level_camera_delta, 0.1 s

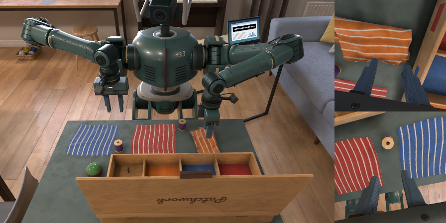R -190 563 734, 0 100 0, -100 0 -2, 35. L 154 642 698, 1 100 0, 2 0 -100, 39. Base. Camera 746, 0 62 79, 100 0 0

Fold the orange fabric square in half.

R500500500 L496512517500500493492 B500500500
